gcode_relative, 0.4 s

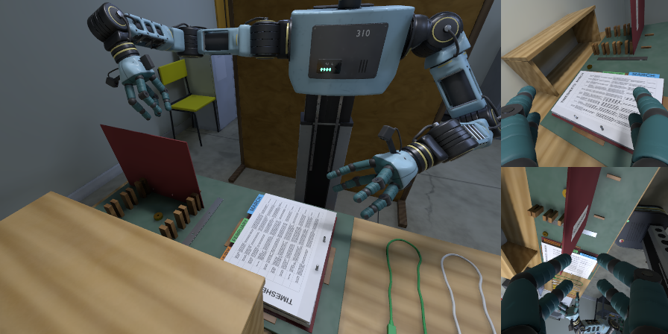R 356 -489 292, 21 42 -88, -98 2 -22, 29, tips 18 -23 131, 19 23 131, -19 24 131, -19 -23 131. L 497 -12 184, 36 -85 -39, -91 -24 -33, 112, tips 18 66 131, 19 -66 131, -19 -66 131, -19 66 131. Base. Camera 901 -129 519, -80 -17 -57, -18 98 -5

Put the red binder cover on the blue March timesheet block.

T1 G91 G1 X15.9 Y-64.3 Z-14.3 A-1.9 B11.1 C-9.3 S29.3
T2 G91 G1 X0.3 Y-0.1 Z-0.2
